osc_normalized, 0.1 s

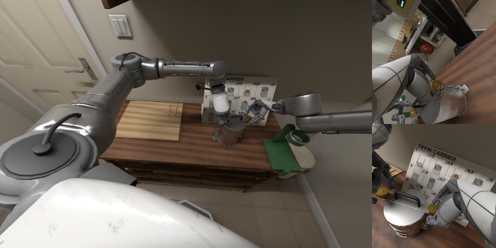R 658 -82 173, -16 30 -94, 88 48 0, 23, tips 14 23 134, 17 78 136, 6 47 79, -11 43 70. L 574 45 176, 17 -29 -94, 88 47 1, 22, tips 14 -24 134, 17 -78 135, 6 -47 79, -11 -43 70. Base. Head 25 51. Camera 125 32 659, 57 27 -78, 43 -90 0

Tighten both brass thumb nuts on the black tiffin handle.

[0.004, 0.003, 0.001, 0.002, 0.000, 0.268, 0.56, 0.000, 0.000, 0.000, 0.000, 0.000, 0.000, 0.001, -0.001, 0.007, 0.000, 0.000, 0.006, -0.001, 0.001, -0.003, 0.000, -0.005, 0.269, 0.57, 0.000, 0.000, 0.000, 0.000, 0.000, 0.000, 0.001, 0.001, 0.007, 0.003, -0.001, 0.006, 0.000, 0.000, 0.000, 0.000, 0.000]
